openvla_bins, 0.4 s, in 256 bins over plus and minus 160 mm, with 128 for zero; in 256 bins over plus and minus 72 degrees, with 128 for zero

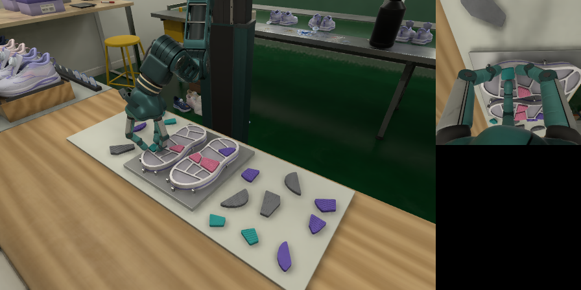R -175 -5 726, 1 81 59, 94 -22 28, 30, tips 0 -23 152, 20 12 152, -20 12 152. Base. Camera 1300, -1 -81 -59

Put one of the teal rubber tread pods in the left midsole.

128 127 127 128 128 128 62 128 127 128 129 128 128 128 128 128 128 128 128
